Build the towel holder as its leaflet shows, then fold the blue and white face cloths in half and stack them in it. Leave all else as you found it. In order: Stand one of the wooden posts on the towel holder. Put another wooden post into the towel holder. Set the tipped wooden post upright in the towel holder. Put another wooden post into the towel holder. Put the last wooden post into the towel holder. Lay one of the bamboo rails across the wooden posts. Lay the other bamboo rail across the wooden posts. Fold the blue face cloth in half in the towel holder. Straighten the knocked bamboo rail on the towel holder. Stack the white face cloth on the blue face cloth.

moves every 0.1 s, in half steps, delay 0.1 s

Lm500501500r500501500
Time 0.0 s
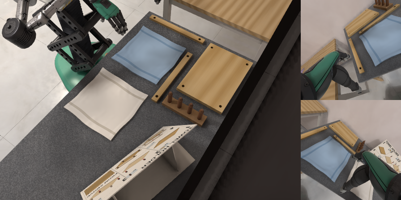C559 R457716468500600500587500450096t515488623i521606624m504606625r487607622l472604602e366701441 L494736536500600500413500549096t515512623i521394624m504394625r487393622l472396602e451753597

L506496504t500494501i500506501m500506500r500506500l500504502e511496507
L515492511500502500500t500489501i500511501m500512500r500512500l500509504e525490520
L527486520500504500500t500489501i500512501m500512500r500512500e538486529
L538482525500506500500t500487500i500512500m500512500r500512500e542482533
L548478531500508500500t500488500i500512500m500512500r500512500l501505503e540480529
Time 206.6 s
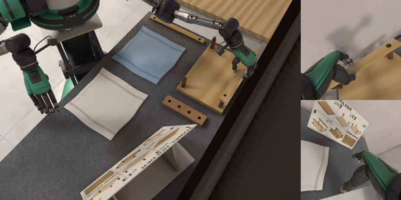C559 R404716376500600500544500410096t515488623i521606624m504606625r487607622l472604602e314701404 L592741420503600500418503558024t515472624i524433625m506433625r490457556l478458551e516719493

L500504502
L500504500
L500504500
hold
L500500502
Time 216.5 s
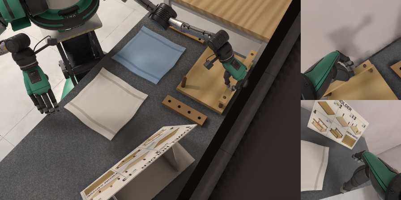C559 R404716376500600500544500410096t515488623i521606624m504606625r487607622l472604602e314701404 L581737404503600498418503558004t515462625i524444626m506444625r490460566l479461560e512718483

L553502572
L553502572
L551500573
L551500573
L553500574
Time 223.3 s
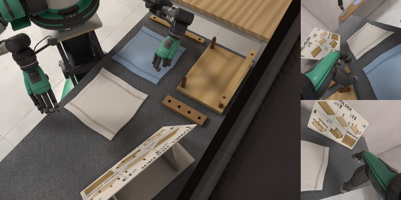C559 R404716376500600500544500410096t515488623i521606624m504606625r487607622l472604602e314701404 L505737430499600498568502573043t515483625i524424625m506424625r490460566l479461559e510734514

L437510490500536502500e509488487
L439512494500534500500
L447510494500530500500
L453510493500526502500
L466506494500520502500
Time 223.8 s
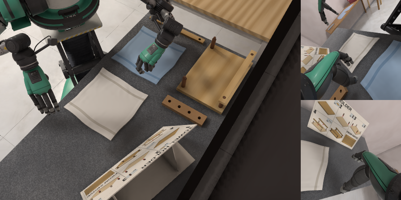C559 R404716376500600500544500410096t515488623i521606624m504606625r487607622l472604602e314701404 L491740427498600499586502551043t515483625i524424625m506424625r490460566l479461559e510733509

L476506496500514500500
L488502499500508500500
hold
hold
L500500500
hold
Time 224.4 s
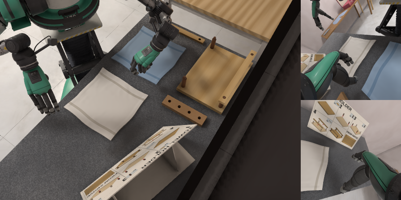C559 R404716376500600500544500410096t515488623i521606624m504606625r487607622l472604602e314701404 L487741427498600499589503545043t515483625i524424625m506424625r490460566l479461559e509734507

hold
B500501504
B499502514
B497504529
B496506544
B495508556
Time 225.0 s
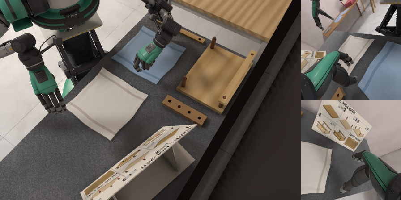C559 R415717378500600500551500414096t515488623i521606624m504606625r487607622l472604602e323701400 L493741435498600499586502551043t515483625i524424625m506424625r490460566l479461559e509734517

B495509566
B494510572
B493510575
B493510573
B494510569
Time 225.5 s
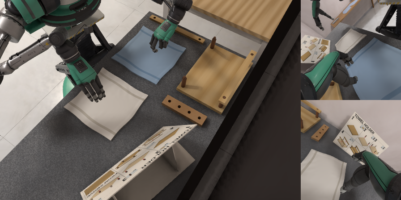C559 R448716392500600500571500430096t515488623i521606624m504606625r487607622l472604602e353701389 L510741467498600498570503571043t515483625i524424625m506424625r490460566l479461559e504734550

B495509560
B496507548
B497505534
B499502519
B500505506
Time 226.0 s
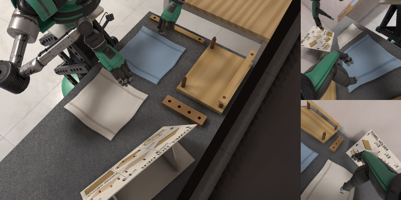C559 R466716405500600500581500441096t515488623i521606624m504606625r487607622l472604602e373701387 L515741488498600498558503581043t515483625i524424625m506424625r490460566l479461559e497734569

B500515500
B500529500
B500540500
B500547500
B500548500
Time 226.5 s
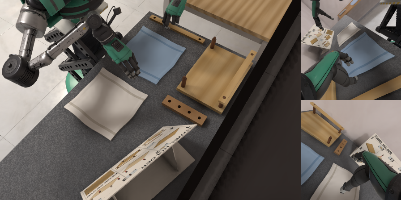C559 R475716417500600500581500442096t515488623i521606624m504606625r487607622l472604602e382701400 L525741501498600498558503581043t515483625i524424625m506424625r490460566l479461559e506734582

B500543500
B500533500
B500519500
hold
hold
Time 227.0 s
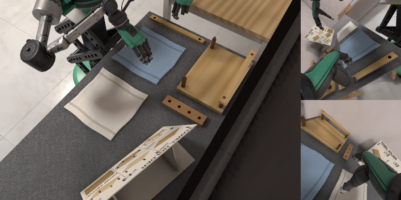C559 R484716429500600499581500442096t515488623i521606624m504606625r487607622l472604602e391701411 L533741513498600498558503581043t515483625i524424625m506424625r490460566l479461559e515734593

hold
hold
hold
hold
hold
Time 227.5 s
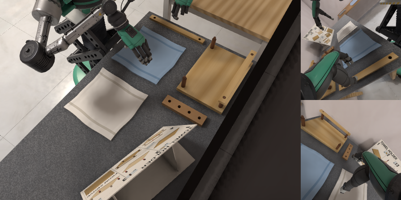C559 R483716429500600500581500442096t515488623i521606624m504606625r487607622l472604602e391701411 L533741512498600498558503581043t515483625i524424625m506424625r490460566l479461559e515734593

hold
L500510500
L500522502
L498532502
L496536502
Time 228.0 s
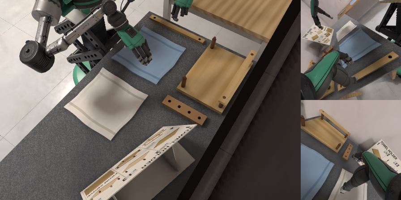C559 R483716429500600500581500442096t515488623i521606624m504606625r487607622l472604602e390701411 L533745512498600498558503581043t515483625i524424625m506424625r490460566l479461559e513735594

L496542500
L496546500
L498548500
L498548502
L500546500
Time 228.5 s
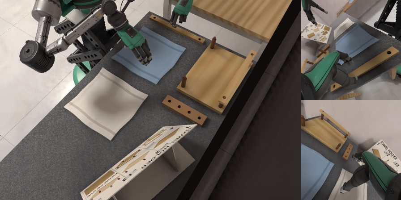C559 R483716428500600500581500442096t515488623i521606624m504606625r487607622l472604602e390701411 L532757512498600498558503581043t515483625i524424625m506424625r490460566l479461559e509738597

L498542500
L498534500
L500526502
L500518502
L500514500
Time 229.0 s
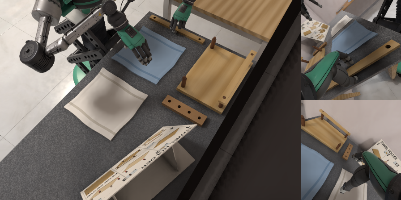C559 R483716428500600500581500442096t515488623i521606624m504606625r487607622l472604602e390701411 L532765513498600498558503581043t515483625i524424625m506424625r490460566l479461559e506740598

hold
L500506500
Lt500499500
hold
Lt500497500i500503500m500503500
L498506500498500500500t500492500i500508500m500508500
Lt500498500i500502500m500502500
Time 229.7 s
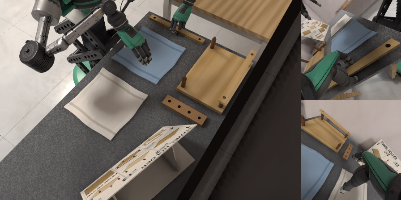C559 R483716429500600500581500442096t515488623i521606624m504606625r487607622l472604602e390701411 L532766513499600498558502581041t515482624i524426625m506426625r490460566l479461559e506740598

Lt500493499i500502499m500502499r500499499l500500499
Lt501487498i499503499m500503499r500500497l500500497
Lt501483497i499506499m500506498l501500497
Lm500505499r500500497
Lt501489498i500504499m500504499r500500497l501499498
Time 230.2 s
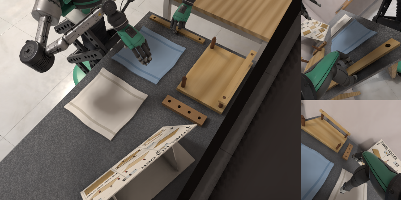C559 R483716429500600500581500442096t515488623i521606624m504606625r487607622l472604602e390701411 L532766513499600498558502581026t516473623i523432624m506432624r491460563l479461557e506740599

Lt500491498i500504499l500500498
Lr500500497l500500498
Lt500490498m500503499r500500497l500500498
Ll500499498
Lm500504499r499499498l500499498
Lt501490498i500504500l500499498
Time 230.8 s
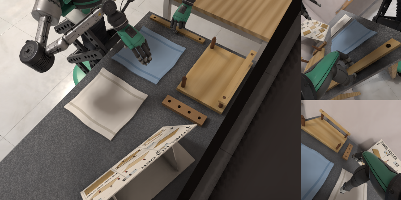C559 R483716429500600500581500442096t515488623i521606624m504606625r487607622l472604602e390701411 L532766513499600498558502582024t515473623i523433624m506433624r490460558l479460553e506740599

L500500498r499499499
L500498498i499505499r500499499l500499499
L498494498t501489498m500505499l500499499
L498490500i499506499r500499499
L500490500
L500492502
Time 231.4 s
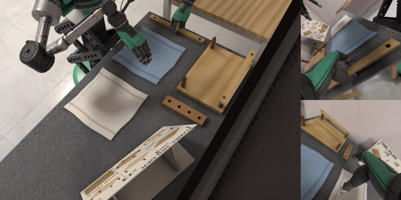C559 R483716428500600500581500442096t515488623i521606624m504606625r487607622l472604602e390701411 L532765512499600497558503581024t516472624i523433625m507433625r490458557l478458551e507740598

L500494500r500498499
hold
hold
hold
hold
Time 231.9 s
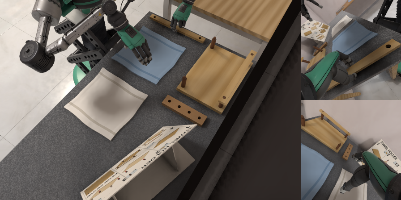C559 R483716428500600500581500442096t515488623i521606624m504606625r487607622l472604602e390701411 L532764512499600497558503581024t516472624i523433625m507433625r490457556l478458551e507739598

hold
L500500502
hold
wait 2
L498496498500498500500
L496492494
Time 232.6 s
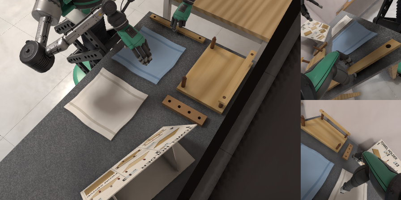C559 R483716428500600500581500442096t515488623i521606624m504606625r487607622l472604602e390701411 L532764513499600497558503582024t516472624i523434625m507433625r490457556l478458551e507739598

L493488490500498500500
L493486488500496500500
L493482488500496500500
L493480486500494500500
L493478484500492500500
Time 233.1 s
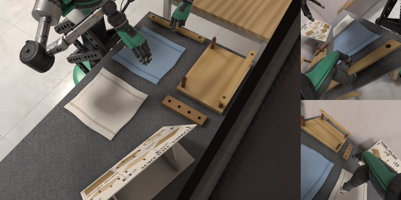C559 R483716428500600500581500442096t515488623i521606624m504606625r487607622l472604602e390701411 L530761510499600497555503583024t516472624i523434625m507433625r490457556l478458551e508740597

L493478480500490500500
L492476474500488500500
L494476470500484500500
L496476470500480500500
L496476470500476500500
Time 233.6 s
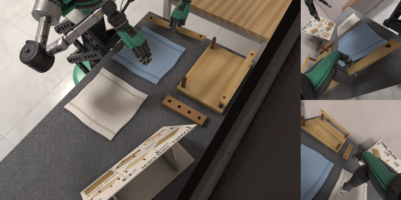C559 R483716428500600500581500442096t515488623i521606624m504606625r487607622l472604602e390701411 L529755504499600498545503589024t516472624i523434625m507433625r490457556l478458551e509740593

L498478468498474500500
L498480468498474500500
L498480468500474500500
L500480468500474500500
L500482470500474500500
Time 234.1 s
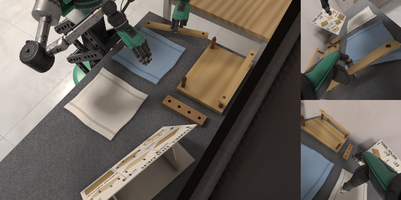C559 R483716428500600500581500442096t515488623i521606624m504606625r487607622l472604602e390701411 L528750495499600497524503597024t516472624i523434625m507433625r490457556l478458551e510741587

L498482472500474498500e498508474
L498482470500474498500
L498482470500474500500
L500480468498474500500
L500480468498474500500
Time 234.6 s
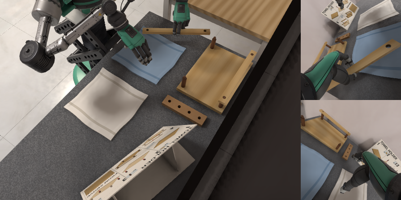C559 R483716428500600500581500442096t515488623i521606624m504606625r487607622l472604602e390701411 L528745488500600497500503600024t516472624i523434625m507433625r490457556l478458551e511742580

L502482470500474498500
L504484470500474498500
L508488469500474500500
L512490471500474500500
L512492471500474500500
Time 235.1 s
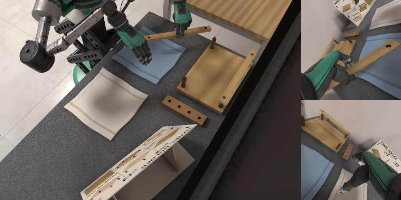C559 R483716428500600500581500442096t515488623i521606624m504606625r487607622l472604602e390701411 L530742479501600497477503597024t516472624i523434625m507433625r490457556l478458551e512741572

L512494471500474500500
L512494473500472500500
L510492473500472498500
L510492473500474498500
L510494473500474500500
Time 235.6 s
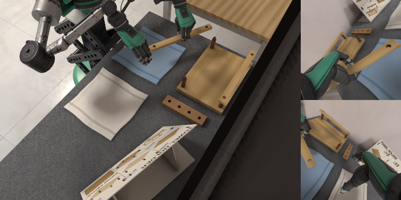C559 R483716428500600500581500442096t515488623i521606624m504606625r487607622l472604602e390701411 L533740472502600498454503589024t516472624i523434625m507433625r490457556l478458551e512740563

L510494473500474500500
L512494471500474498500
L512492471500474498500
L512492471498474500500
L512492471498474500500
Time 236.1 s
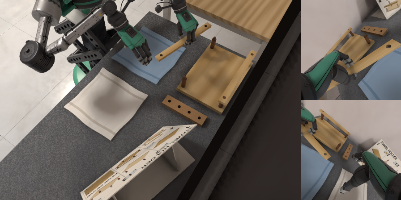C559 R483716428500600500581500442096t515488623i521606624m504606625r487607622l472604602e390701411 L536739465502600498434503575024t516472624i523434625m507433625r490457556l478458551e512738554

L512494473500474500500e506480470
L514494471500476500500e516470475
L518498471500480500500e523464480
L524500472500486498500e523464484
L528502474500492498500e523466488
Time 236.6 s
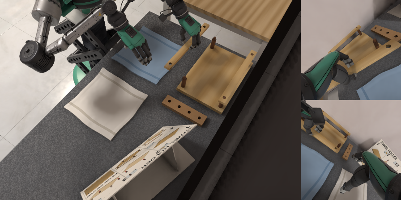C559 R483716428500600500581500442096t515488623i521606624m504606625r487607622l472604602e390701411 L540738457502600499420502560024t516472624i523434625m507433625r490457556l478458551e515730547

L528502476500496500500e520468493
L529502478e513474491
L527500480
L523504482
L521500485
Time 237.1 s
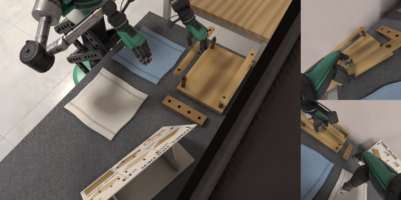C559 R483716428500600500581500442096t515488623i521606624m504606625r487607622l472604602e390701411 L548739451502600499418502558024t516472624i523434625m507433625r490457556l478458551e518724544

L519502487
L515500487
L513500491
L510498493
L508500493
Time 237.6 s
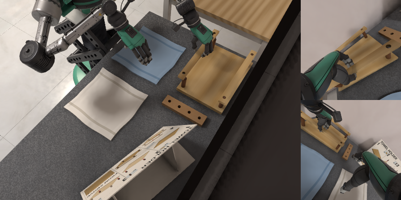C559 R483716428500600500581500442096t515488623i521606624m504606625r487607622l472604602e390701411 L552739448502600499418502558024t516472624i523434625m507433625r490457556l478458551e518722542

hold
hold
hold
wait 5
L500500500
L500502500498500500500
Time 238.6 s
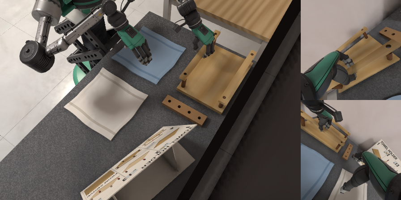C559 R483716428500600500581500442096t515488623i521606624m504606625r487607622l472604602e390701411 L553739447502600499418503558024t516472624i523434625m507433625r490457556l478458551e518722541

L500504500
L500504502
L500504502
L500504502
L500504500
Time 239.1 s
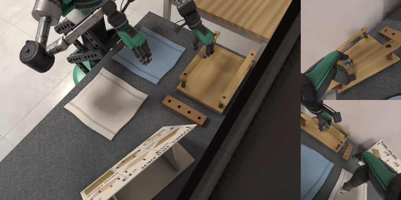C559 R483716428500600500581500442096t515488623i521606624m504606625r487607622l472604602e390701411 L553741447502600498418503558024t516472624i523434625m507433625r490457556l478458551e518723542

L500504500
L500504500
L500504500
hold
L500502500
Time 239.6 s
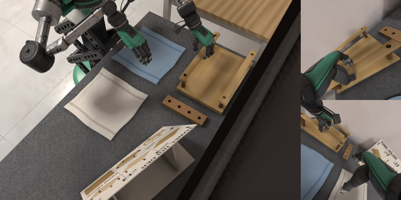C559 R483716428500600500581500442096t515488623i521606624m504606625r487607622l472604602e390701411 L553742447502600498418503558024t516472624i523434625m507433625r490457556l478458551e518724542

L498502502
L498502502
hold
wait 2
L500502500
L500504500
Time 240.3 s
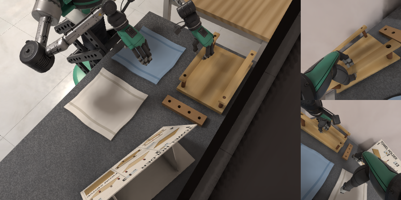C559 R483716428500600500581500442096t515488623i521606624m504606625r487607622l472604602e390701411 L553743448502600498418503558024t516472624i523434625m507433625r490457556l478458551e517724542

L500504502
L500504502
L500504500
L500504500
L500504500
